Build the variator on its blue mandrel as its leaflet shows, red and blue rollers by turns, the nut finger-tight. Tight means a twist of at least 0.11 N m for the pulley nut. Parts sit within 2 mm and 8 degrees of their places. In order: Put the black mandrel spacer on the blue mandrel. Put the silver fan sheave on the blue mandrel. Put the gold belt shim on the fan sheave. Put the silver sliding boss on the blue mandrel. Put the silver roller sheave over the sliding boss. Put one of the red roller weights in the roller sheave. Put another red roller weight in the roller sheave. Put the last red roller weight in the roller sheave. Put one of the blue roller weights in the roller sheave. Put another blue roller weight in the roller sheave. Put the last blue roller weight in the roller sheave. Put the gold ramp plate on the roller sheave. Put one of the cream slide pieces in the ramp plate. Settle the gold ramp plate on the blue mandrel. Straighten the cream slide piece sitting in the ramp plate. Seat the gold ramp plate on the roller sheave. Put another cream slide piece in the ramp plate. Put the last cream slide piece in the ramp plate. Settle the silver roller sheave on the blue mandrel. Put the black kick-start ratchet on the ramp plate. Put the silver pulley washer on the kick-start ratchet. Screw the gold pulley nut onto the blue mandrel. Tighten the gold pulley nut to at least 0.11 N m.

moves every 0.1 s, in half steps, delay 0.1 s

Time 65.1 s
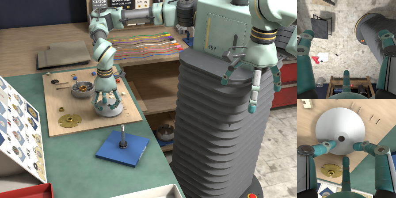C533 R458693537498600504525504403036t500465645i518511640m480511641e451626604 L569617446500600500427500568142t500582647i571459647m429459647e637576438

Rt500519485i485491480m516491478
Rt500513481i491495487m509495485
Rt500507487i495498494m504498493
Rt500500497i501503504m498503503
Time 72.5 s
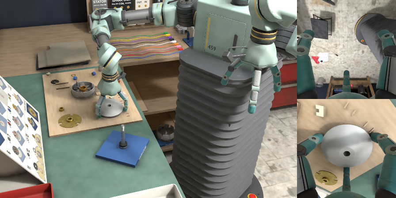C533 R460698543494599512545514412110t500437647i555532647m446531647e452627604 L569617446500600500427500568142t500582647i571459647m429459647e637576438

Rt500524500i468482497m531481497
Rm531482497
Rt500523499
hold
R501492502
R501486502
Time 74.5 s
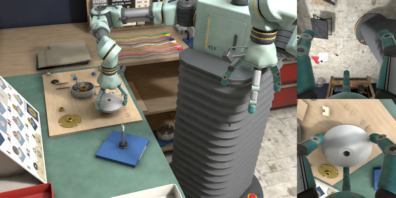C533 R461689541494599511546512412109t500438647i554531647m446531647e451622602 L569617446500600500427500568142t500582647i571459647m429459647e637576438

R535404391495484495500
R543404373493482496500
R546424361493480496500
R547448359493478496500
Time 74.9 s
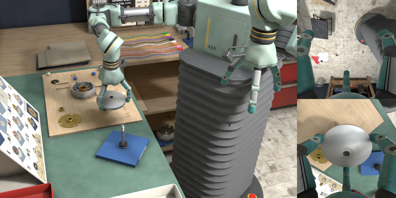C533 R466675523496600508554509416109t500438647i554531647m446530647e451615584 L569617445500600500427500568142t500582647i571459647m429459647e637576438

R547472359493478496500
R548486361492478494500
R545494372491480496500
R538498388491484496500
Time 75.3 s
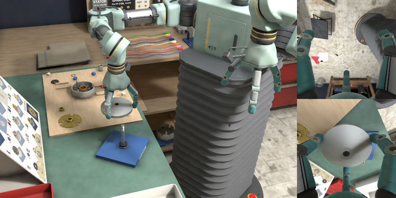C533 R474671499499600504564504424109t500438647i554531647m446530647e456614562 L569617445500600500427500568142t500582647i571459647m429459647e637576438

R528502420493488498500
R518506450
R508504477
R502502493498498501500
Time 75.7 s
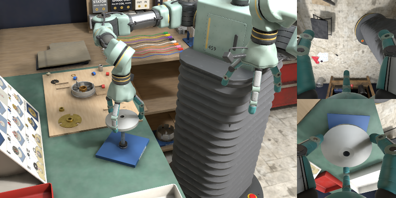C533 R479672485500600501569501428109t500438647i554531647m446530647e460615552 L569617445500600500427500568142t500582647i571459647m429459647e637576438

R500498500
hold
Rm530480497
hold
R501496504
R499498504
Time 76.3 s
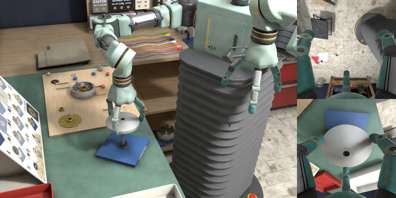C533 R479672484500600500570500428109t500437647i554531647m445530647e460615552 L569617445500600500427500568142t500582647i571459647m429459647e637576438

R499502504498500499500
R499506504
R499508504
R501508504
R501508504
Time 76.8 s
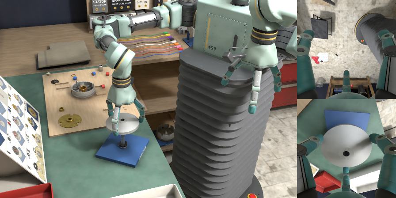C533 R479674484500600499570499428109t500437647i554531647m445530647e460617553 L569617445500600500427500568142t500582647i571459647m429459647e637576438

R501508502
R501508502
R501508502
R501510502
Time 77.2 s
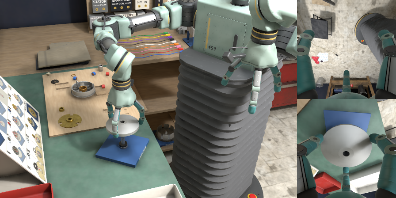C533 R479676484501600499570499428109t500437647i554531647m445530647e460618553 L569617445500600500427500568142t500582647i571459647m429459647e637576438

R501510504
R501510504
R501508504
R501508502
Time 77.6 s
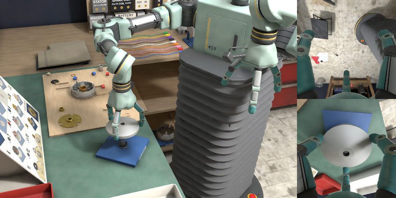C533 R479678484500600499570499429109t500437647i554531647m445530647e460620553 L569617445500600500427500568142t500582647i571459647m429459647e637576438

R501508502
R501508502t499523499i471483497m531481497
R501508504
R501508502
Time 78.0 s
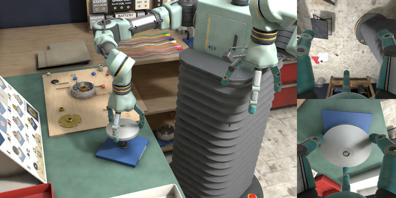C533 R479680484501600500570499428109t500437647i554530647m446530647e460621553 L569617445500600500427500568142t500582647i571459647m429459647e637576438

hold
hold
hold
R501500502t499524499i471484498
R501508502
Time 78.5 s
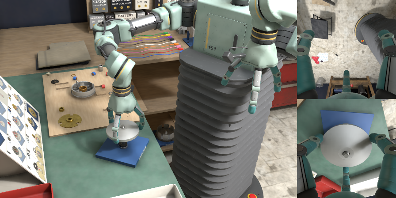C533 R479681484501600499570499428109t500437647i554530647m446530647e461622553 L569617445500600500427500568142t500582647i571459647m429459647e637576438

R501526502
R501542502
R501554502
R501554502
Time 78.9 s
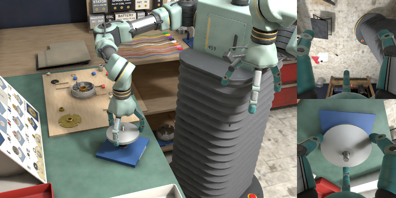C533 R479686484501600500570499428109t500437647i554530647m446530647e461626553 L569617445500600500427500568142t500582647i571459647m429459647e637576438

R501542502
R501528502
hold
hold
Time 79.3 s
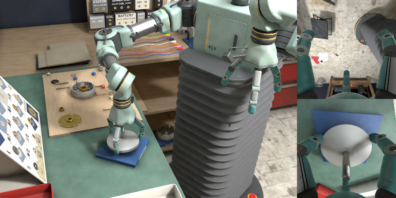C533 R479694484501600500570499428109t500437647i554530647m446530647e462630553 L569617445500600500427500568142t500582647i571459647m429459647e637576438

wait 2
R501498502t499512500i486492500m516490500
Rt500501500i500500501m500500501
Rt500499500i501501500m499501500
Rt500498500i502501500m498501500
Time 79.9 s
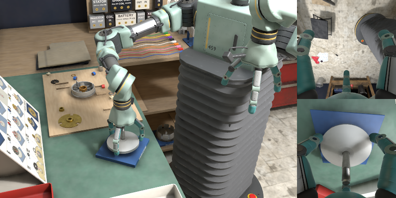C533 R479694484500600499570499428111t500435647i556531647m445530647e462630553 L569617445500600500427500568142t500582647i571459647m429459647e637576438

Rt500497500i502502500m497501500
Rt500492500i506504500m493504500
Rt500492500i507505500m493505500
Rt500495500i505503500
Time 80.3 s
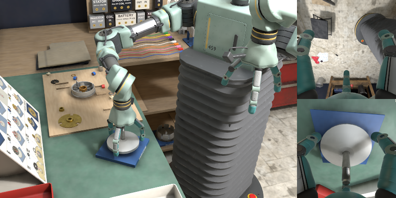C533 R479694484500600499570499428126t500428647i561534647m439534647e462630553 L569617445500600500427500568142t500582647i571459647m429459647e637576438

Ri502502499
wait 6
R499498504
hold
hold
hold
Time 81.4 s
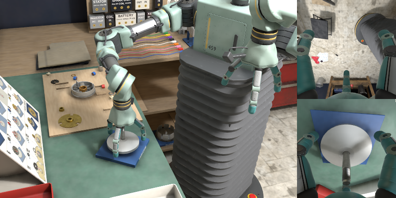C533 R479694485500600499570499428130t500427647i563536646m437536647e462630553 L569617445500600500427500568142t500582647i571459647m429459647e637576438

R501482502
R501464502
R501432502
R501406504
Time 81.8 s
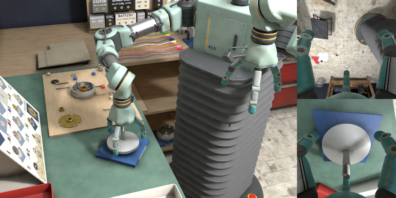C533 R479690484500600499570499428130t500427647i563536646m437536647e461627553 L569617445500600500427500568142t500582647i571459647m429459647e637576438

R501392504
R498396507
R491424521
R482454540t500506500i496498500m503499499
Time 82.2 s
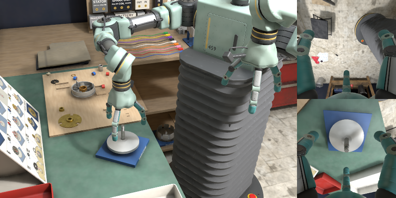C533 R478673485500600499570499428130t500427647i563536646m437536647e460616554 L569617445500600500427500568142t500582647i571459647m429459647e637576438

R463480572t500514500i489494500m509495499
R447492603i489494500m510495499
R433496628i489494500m510495500
R428498641t500504500i489494500m511494500
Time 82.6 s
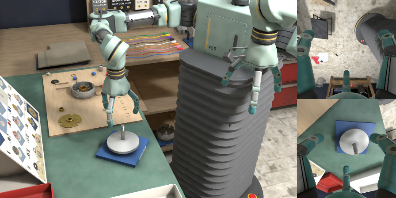C533 R471671500500600499570499428106t500440647i552530646m446531646e454615569 L569617445500600500427500568142t500582647i571459647m429459647e637576438

R425498646i489494500m511494500
R425498646t500504500i489494500m511494500
R425498646502500501500t500507500i489494497m511494498
R425498646t500509500i490494493m511494494
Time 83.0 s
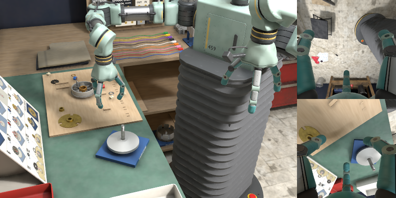C533 R458671524500600499570499429083t500444647i540523646m459524646e450614595 L569617446500600500427500568142t500582647i571459647m429459647e637576438

R425498646t500509500i489494489m510494491
R427498646t500509499i490494489m511493488
R427498646t500512493i491494492m510494491
R427498646t500512490i492495496m509495495
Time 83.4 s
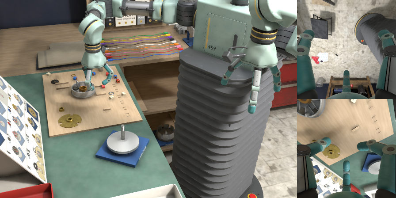C533 R445671549500600499570500429054t500457645i527516634m473516634e453613619 L569617446500600500427500568142t500582647i571459647m429459647e637576438

R425498644t500512488i498499499m502499499
R425500644t500511492i497498500m504498500
R427506644t500509495m502499500
R427518646t500507498
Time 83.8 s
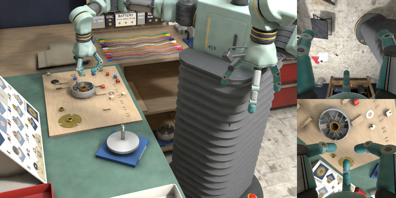C533 R432672573500600499570499429037t500471633i522513633m478513633e461612638 L569617446500600500427500568142t500582647i571459647m429459647e637576438

R427540646t500498503i498499499m503498499
R425560646t500499501i492495496m509495496
R427576644t500500499i499500500m500499500
R428584641t500504498i501501501m498501501
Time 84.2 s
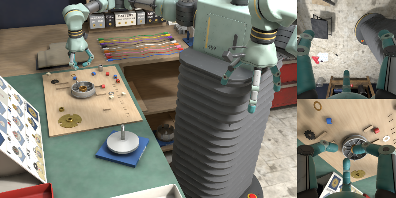C533 R419681597501600499570499429029t500472634i517510631m483510631e467613648 L569617446500600500427500568142t500582647i571459647m429459647e637576438

R435582629
R446572610
R462552576
R479532545
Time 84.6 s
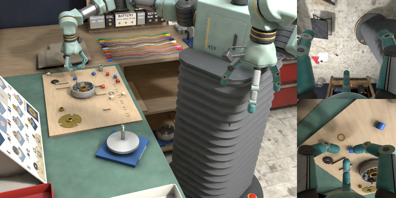C533 R409694617501600499570499428033t500475633i521512633m479512633e468615650 L569617446500600500427500568142t500582647i571459647m429459647e637576438

R491514521
hold
hold
hold
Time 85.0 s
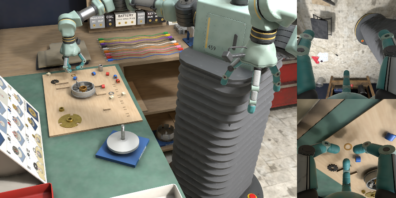C533 R407696619500600500570500428033t500475633i521512633m479512633e468615649 L569617446500600500427500568142t500582647i571459647m429459647e637576438

hold
hold
R505496497
hold
R505494497
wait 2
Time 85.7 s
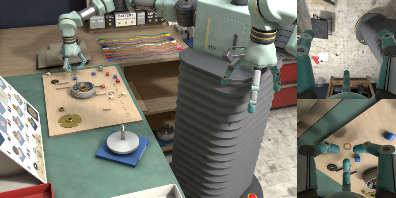C533 R408696619500600500570500428033t500475633i521512633m479512633e468615649 L569617446500600500427500568142t500582647i571459647m429459647e637576438

hold
R504504499
R503512497
R505524497
R503534497
